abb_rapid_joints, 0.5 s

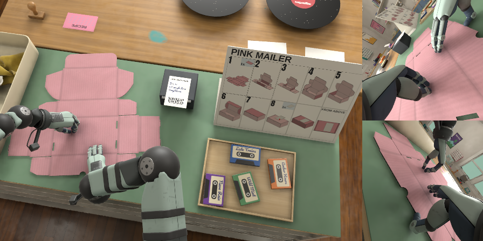R joints 105 2 54 111 51 41 -1, 459 22 0, 10 3 -99, 96 27 10, 81, tips 14 16 91, 20 112 91, 4 114 97, -13 111 92. L joints 102 25 44 71 13 -31 -92, 592 122 15, 0 0 -100, -35 94 0, 2, tips 12 -32 104, 18 -47 105, 4 -47 105, -10 -48 102. Torso joints 681. Base. Camera 169 -240 1100, 38 -2 -92, -3 -100 1
T_ROB_R: MoveAbsJ [105.0,2.4,54.1,111.3,51.2,40.8,-1.1], vmax, fine, tool0;
T_ROB_R: g_MoveTo 80.6;
T_ROB_R: Set_thumb [14.3,16.2,90.6];
T_ROB_R: Set_index [20.4,111.7,90.9];
T_ROB_R: Set_middle [3.6,114.5,97.3];
T_ROB_R: Set_ring [-13.0,110.6,92.2];
T_ROB_L: MoveAbsJ [102.3,25.2,43.7,70.8,12.6,-30.7,-91.5], vmax, fine, tool0;
T_ROB_L: g_MoveTo 2.4;
T_ROB_L: Set_thumb [12.4,-32.0,104.5];
T_ROB_L: Set_index [17.5,-46.9,105.2];
T_ROB_L: Set_middle [3.6,-47.1,104.9];
T_ROB_L: Set_ring [-10.3,-47.5,102.2];
Set_torso [680.6];
Set_base [0.0,0.0,0.0];

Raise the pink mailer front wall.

T_ROB_R: MoveAbsJ [105.7,2.3,54.2,112.7,52.1,43.0,0.5], vmax, fine, tool0;
T_ROB_R: g_MoveTo 80.4;
T_ROB_R: Set_thumb [13.1,17.7,91.0];
T_ROB_R: Set_index [20.3,111.9,91.2];
T_ROB_R: Set_middle [3.6,113.8,97.8];
T_ROB_R: Set_ring [-13.3,110.3,92.4];
T_ROB_L: MoveAbsJ [101.7,25.1,43.6,70.5,12.4,-30.6,-91.7], vmax, fine, tool0;
T_ROB_L: g_MoveTo 7.4;
T_ROB_L: Set_thumb [11.5,-27.0,105.5];
T_ROB_L: Set_index [17.5,-46.8,105.2];
T_ROB_L: Set_middle [3.6,-47.3,105.0];
T_ROB_L: Set_ring [-10.3,-47.0,102.2];
